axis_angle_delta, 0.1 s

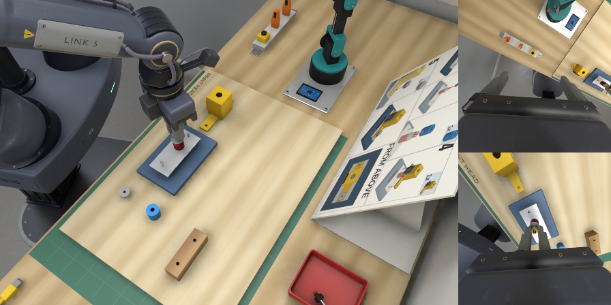R 405 -118 860, 0 0 -100, 73 -69 0, 13. L 512 252 1021, 0 0 -100, 0 -100 0, 110. Base. Camera 604 -531 1459, -12 53 -84, 98 19 -2

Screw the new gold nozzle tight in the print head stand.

right position: 0.0 0.1 0.0; rotation: 0.38 0.22 0.90 0.3; gripper: 2.8
left position: 0.0 0.0 0.0; rotation: -0.03 -0.99 0.13 0.1
base: 0.0 0.0 0.0
